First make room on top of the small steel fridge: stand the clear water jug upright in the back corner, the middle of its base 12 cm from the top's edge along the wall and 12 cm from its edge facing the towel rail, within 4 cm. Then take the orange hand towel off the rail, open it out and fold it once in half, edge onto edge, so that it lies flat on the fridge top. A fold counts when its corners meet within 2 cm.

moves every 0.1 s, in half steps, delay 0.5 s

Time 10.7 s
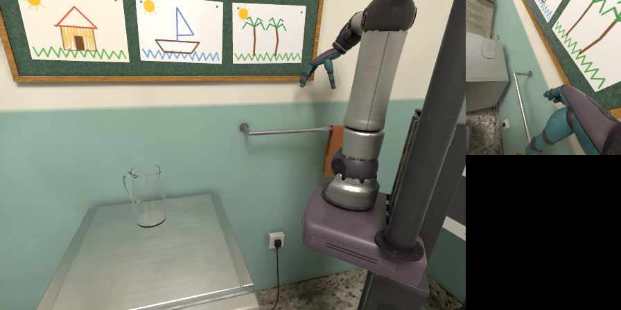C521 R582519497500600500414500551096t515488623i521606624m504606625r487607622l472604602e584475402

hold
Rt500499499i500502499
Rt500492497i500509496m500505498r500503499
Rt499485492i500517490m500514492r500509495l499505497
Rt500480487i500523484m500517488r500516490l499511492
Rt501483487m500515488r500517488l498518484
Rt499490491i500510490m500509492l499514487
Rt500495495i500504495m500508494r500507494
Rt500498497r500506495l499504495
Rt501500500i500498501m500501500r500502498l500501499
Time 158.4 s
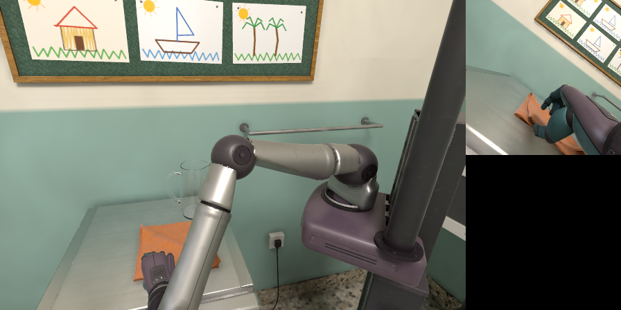C521 R445632377471571565471429564020t515523624i515571625m506544574r490540566l479540559e502548374

R499496524
R499496522
hold
hold
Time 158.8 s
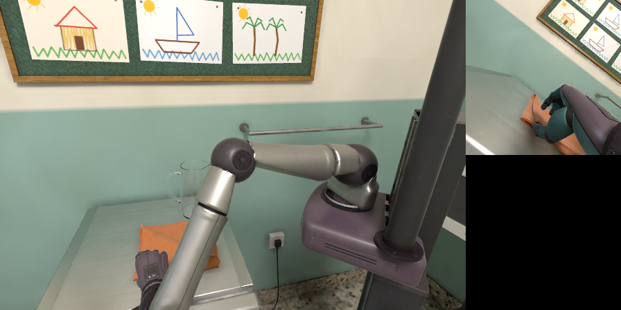C521 R441633381471571565471429564020t515523624i515571625m506544574r490540566l479540559e502548375

hold
hold
R504494499
R505490497
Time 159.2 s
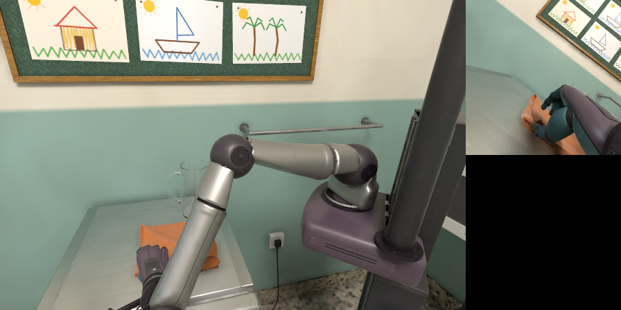C521 R440633385471571564471429564020t515522624i515571625m506544574r490540566l479540559e501547377

R504486499
R503486505
R500490514
R499494520
hold
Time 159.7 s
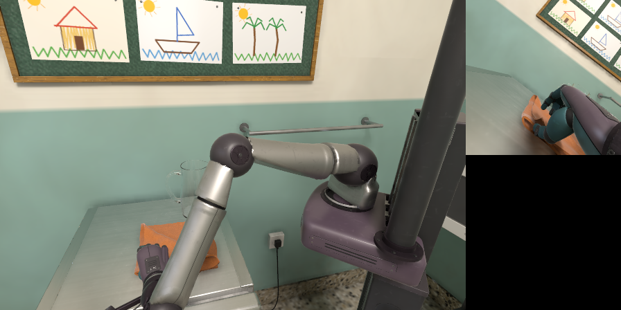C521 R441632385471571565471429564020t515522624i515571625m506544574r490540566l479540559e501546378

R501498510
hold
hold
hold
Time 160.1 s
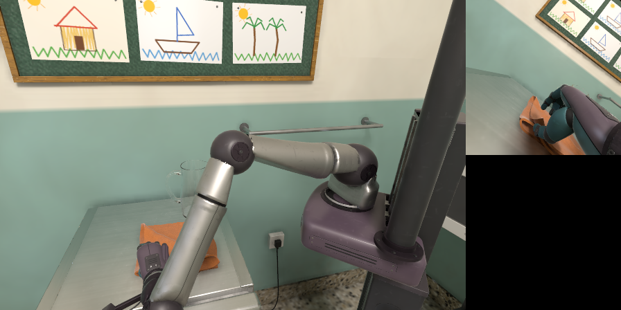C521 R441631386471571564471429564020t515522624i515571625m506544574r490540566l479540559e501544379

R505498491
R509498481
R510496473
R510494471
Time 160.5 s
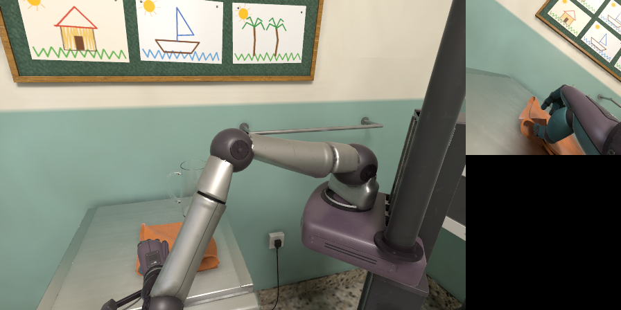C521 R440630388471571565471429564020t515523624i515571625m506544574r490540566l479540559e501544379

R510492473
R510492475
hold
hold
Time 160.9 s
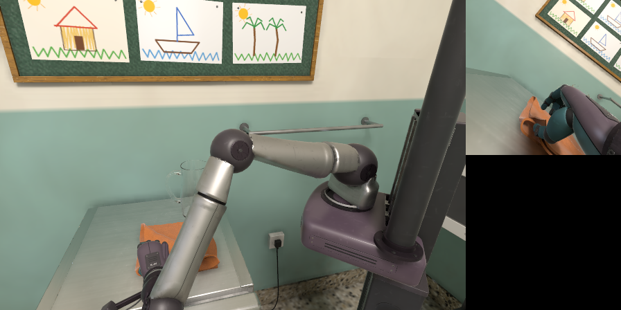C521 R441630385471571564471429565020t515523624i515571625m506544574r490540566l479540559e501545378

hold
hold
R500506502
R499512504
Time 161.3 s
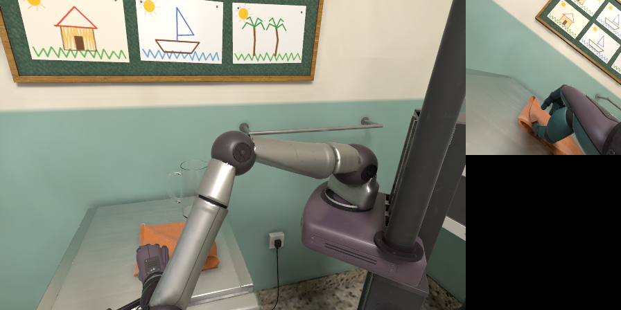C521 R442629381471571565471429564020t515523624i515571625m506544574r490540566l479540559e502545376

R497514510
R498510516
R497504520
R497502522
R497500520
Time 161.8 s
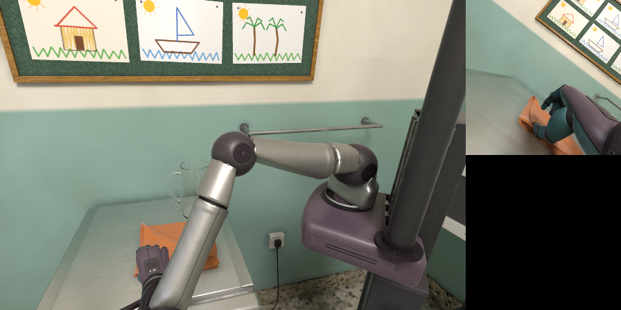C521 R442630381471571565471429564020t515523624i515571625m506544574r490540566l479540559e502546376

R499500518
R500500512
hold
hold
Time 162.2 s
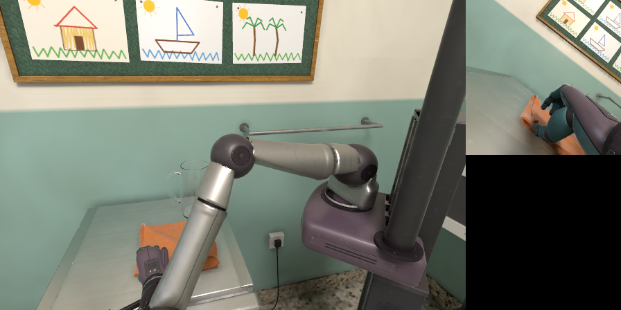C521 R441632384471571564471429564020t515522624i515571625m506544574r490540566l479540559e501546377

hold
R501500504488500496500t500505500i500495500
R501500504479500491500
R501500506469500488500i500495500
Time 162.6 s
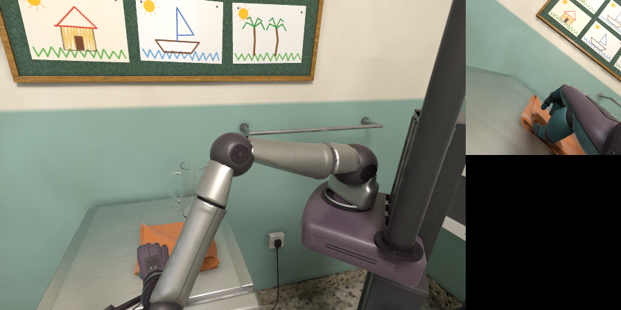C521 R440632386471571565471429564020t515522624i515571625m506544574r490540566l479540559e501546378

R501502504470500486500t500504500i500495500
R502502502477500489500t500504500i500495500
R504502499t499504500i500495500
R505500495t499504500i500494500
R505500493t500504500i501494500
